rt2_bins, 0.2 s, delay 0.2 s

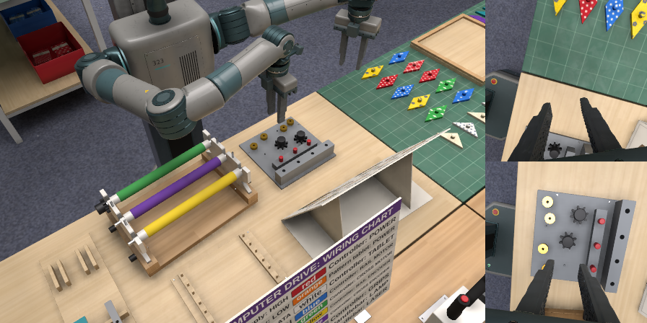R 429 193 1013, 0 -1 -100, 100 8 0, 38. L 397 499 1059, 0 0 -100, 87 50 0, 45. Base. Camera 1224 -318 1902, -58 28 -76, 49 87 -6

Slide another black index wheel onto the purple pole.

0 127 131 112 128 128 128 179 128 128 128 128 128 128 165 128 128 128
